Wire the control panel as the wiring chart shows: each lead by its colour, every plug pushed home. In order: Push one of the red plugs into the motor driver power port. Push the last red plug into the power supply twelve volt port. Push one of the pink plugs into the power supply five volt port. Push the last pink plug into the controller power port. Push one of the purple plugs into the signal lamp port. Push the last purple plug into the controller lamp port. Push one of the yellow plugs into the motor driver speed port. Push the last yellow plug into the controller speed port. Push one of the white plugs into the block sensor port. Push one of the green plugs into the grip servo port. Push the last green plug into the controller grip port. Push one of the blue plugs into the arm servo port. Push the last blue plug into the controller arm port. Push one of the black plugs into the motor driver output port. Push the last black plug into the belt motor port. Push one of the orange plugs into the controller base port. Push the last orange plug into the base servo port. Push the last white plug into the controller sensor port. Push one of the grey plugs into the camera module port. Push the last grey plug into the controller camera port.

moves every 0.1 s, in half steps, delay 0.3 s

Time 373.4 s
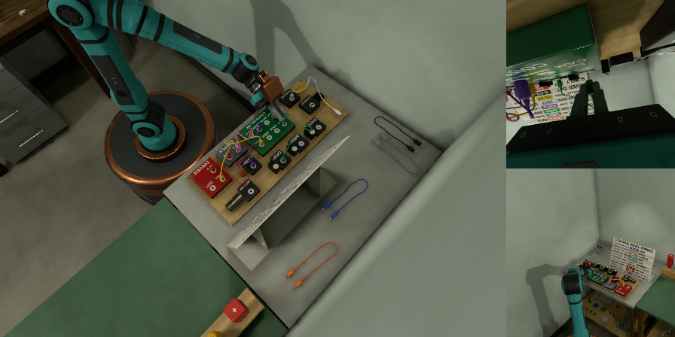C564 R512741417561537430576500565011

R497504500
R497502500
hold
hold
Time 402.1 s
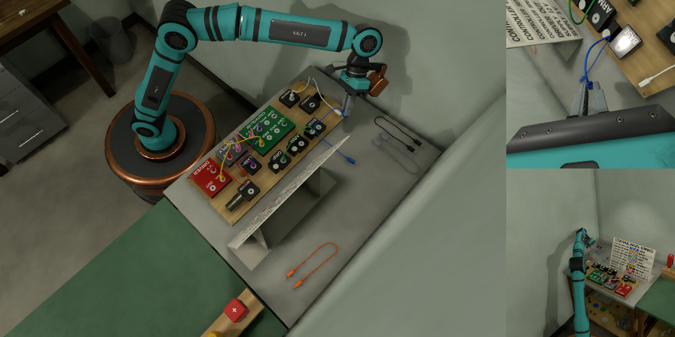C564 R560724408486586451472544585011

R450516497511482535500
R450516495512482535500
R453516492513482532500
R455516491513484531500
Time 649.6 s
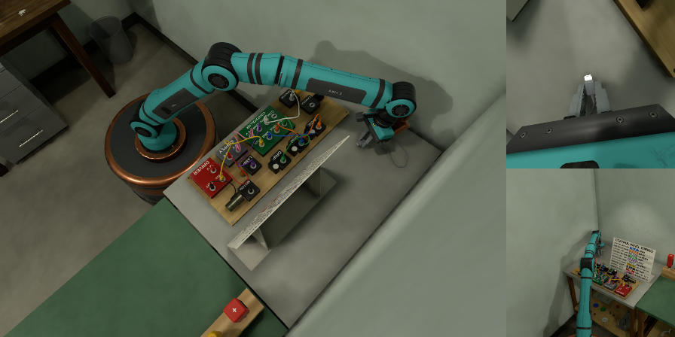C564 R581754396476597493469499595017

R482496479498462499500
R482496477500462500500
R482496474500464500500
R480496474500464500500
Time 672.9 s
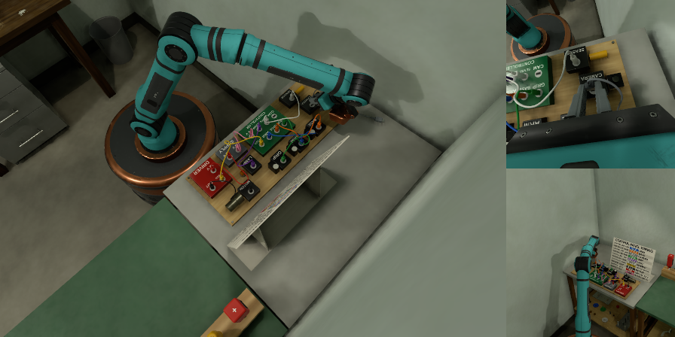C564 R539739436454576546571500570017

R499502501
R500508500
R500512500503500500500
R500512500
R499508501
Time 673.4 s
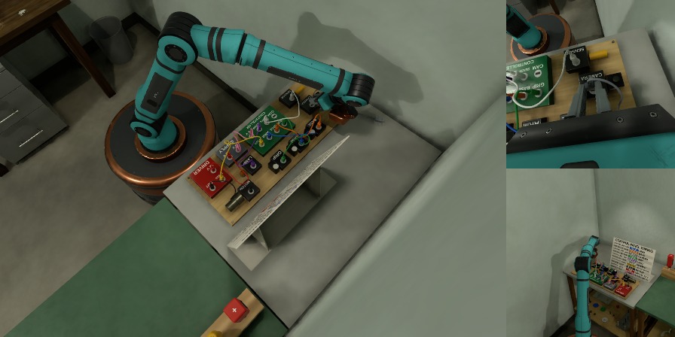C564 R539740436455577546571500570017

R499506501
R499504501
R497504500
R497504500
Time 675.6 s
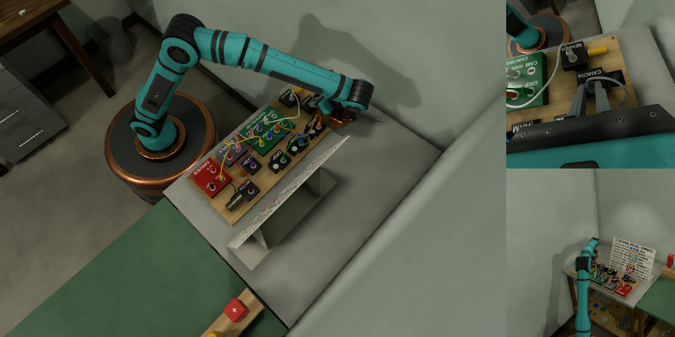C564 R539744436454575547571499570017

R500508500
hold
hold
hold
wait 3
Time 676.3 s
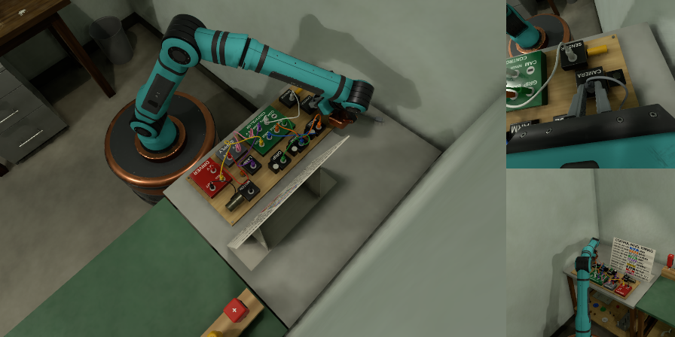C564 R539745436454575547571499570017

R497504500
R497502500
R497500500
R497496500
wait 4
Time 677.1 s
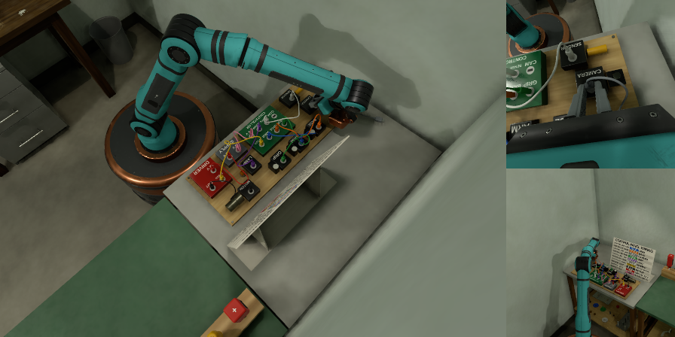C564 R539745436454575547571499570017

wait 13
R499494501
hold
hold
hold
hold
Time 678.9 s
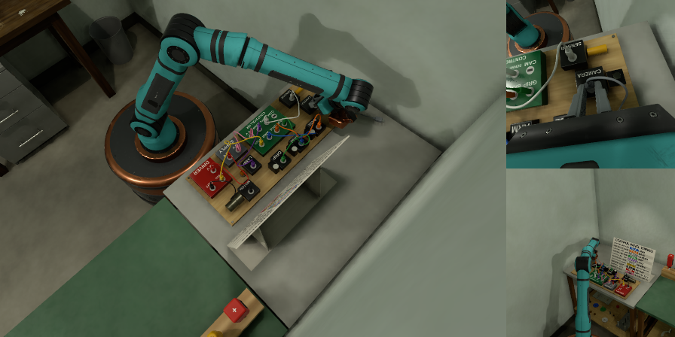C564 R539745436454576547571499570017

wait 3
R497496500
R497498500500502500514
R497498500500502500509
hold
hold
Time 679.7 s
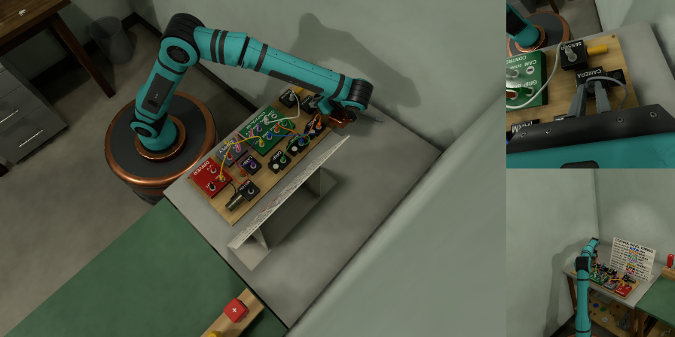C564 R539745436455576546571500570018

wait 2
R499494501
R500488500
R503478497
R504468493
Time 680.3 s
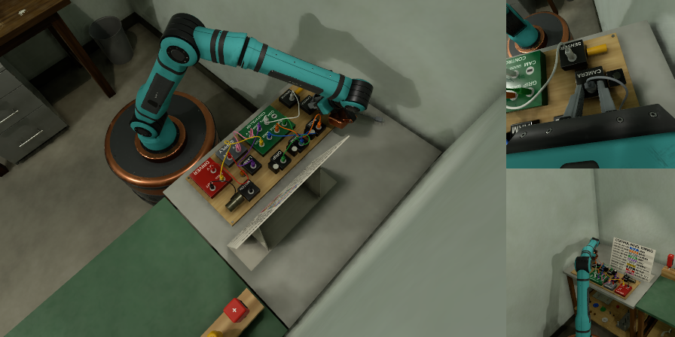C564 R539745436455576547571500570026

R506462491
R507460490
R507460493
R507462493
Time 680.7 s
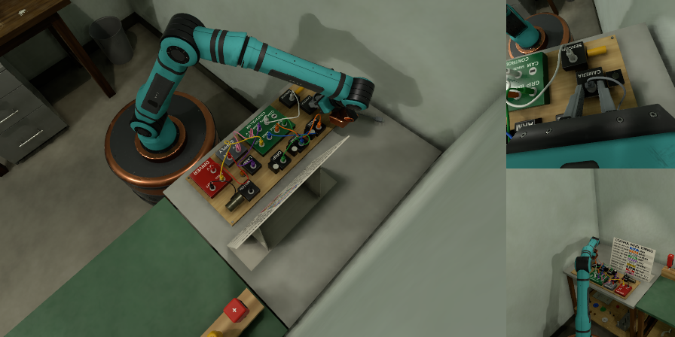C564 R540742436455576547571500570026

R504470496
R501478496
hold
hold
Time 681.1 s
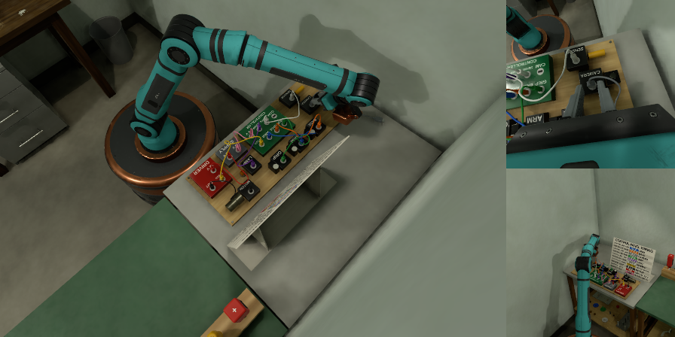C564 R542736434455576547572500570026

R497496500
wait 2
R501496499
R506496497
R511494494497500497500
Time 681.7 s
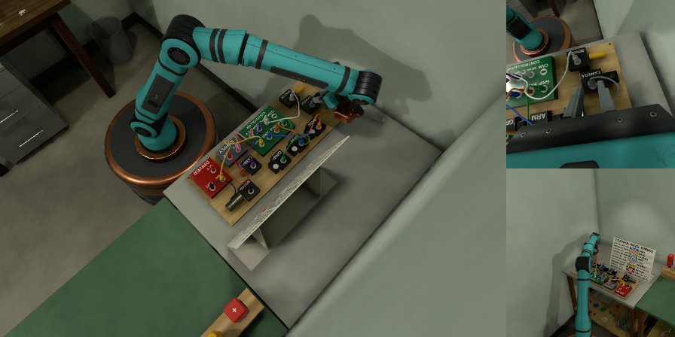C564 R542733434455576547572500570026

R517494491494500492500
R527494487489500486500
R534496486486500480500
R542498485481500476500
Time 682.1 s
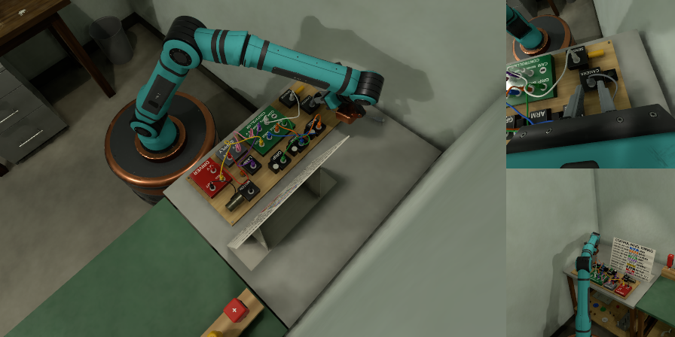C564 R544733433455577546571500570026

R545500485479500473504
R548504485476500470500
R549508487476500468500
R551510491476498468497
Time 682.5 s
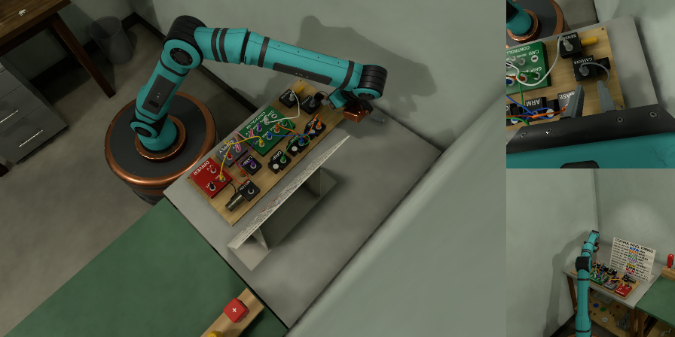C564 R551733430465586538571498570026

R549512493476498467500
R551514495476496467500
R551512492476494467500
R551510493477494467500
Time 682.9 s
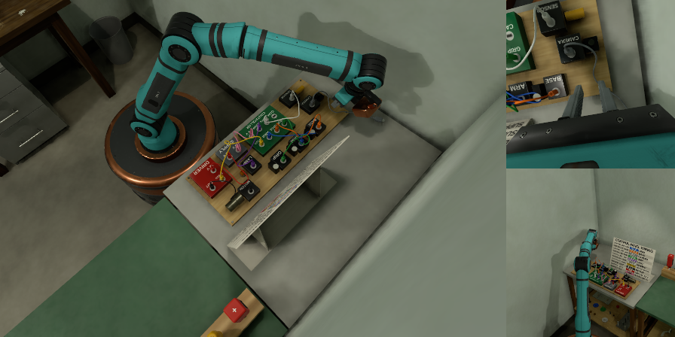C564 R560735428482595525570495571027

R551510493476492468500
R551508494476492468500
R553510494478490469500
R550510492479490468500
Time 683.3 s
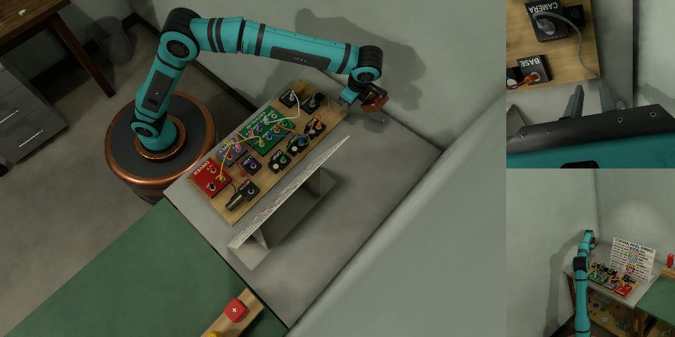C564 R570738427501599510566492575027

R548510493479490468500
R544508494479488466500
R541508495479488468500
R535510495480486468500
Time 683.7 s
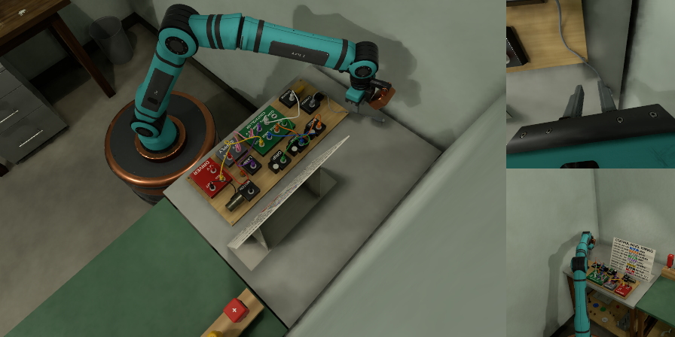C564 R579740425519598497560490580027

R532510494479486468500
R529510494480484468500
R528510493482484469500
R528510494484484470500
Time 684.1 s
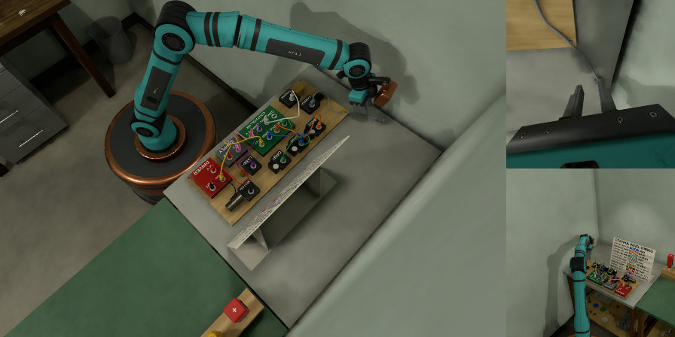C564 R587742425539591488551490586027

R529510495485486474500
R527508496488488479500
R524510496490490482500
R520510496
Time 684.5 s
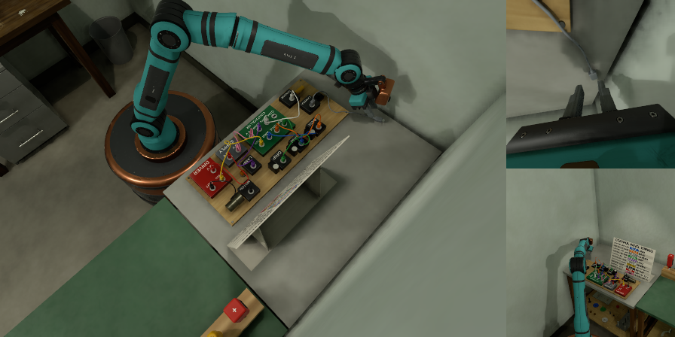C564 R592744423554582483542491591027

R514508497
R510504498499500496500
R506502500
hold
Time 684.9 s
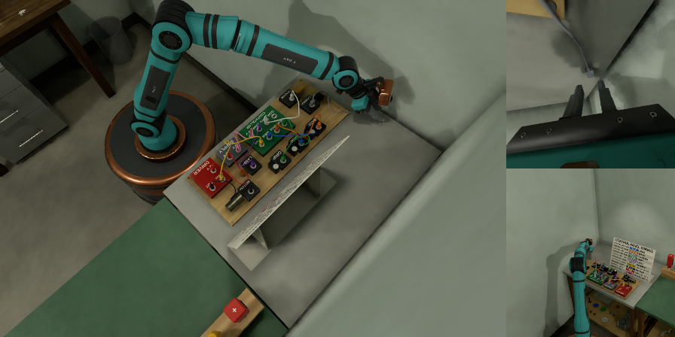C564 R597747423564575482535493594027

hold
hold
R498502501501500502500
R500510500
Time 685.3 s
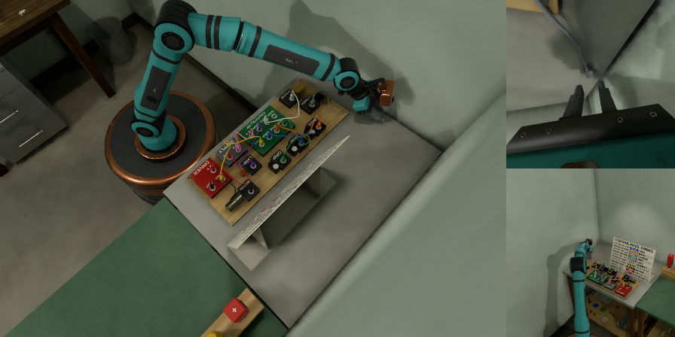C564 R599748422565573481534493594027

R502520499503500501500
R502524499503502501500
R500522500
R501518502
R499512503
